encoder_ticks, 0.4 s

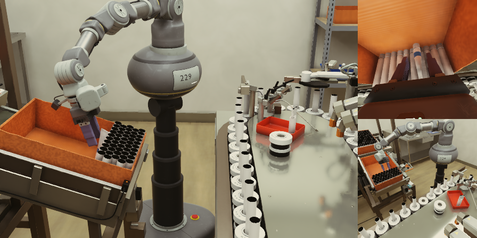R joints 75 85 36 36 -24 69 -104, 363 -573 92, 18 18 -97, -71 70 0, 46. Torso joints 385. Camera 1456 -1140 641, -71 60 -38, 65 76 -1
2897,3018,2454,2460,1776,2829,868,46,385

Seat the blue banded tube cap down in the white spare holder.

2877,3067,2450,2413,1776,2816,855,46,385
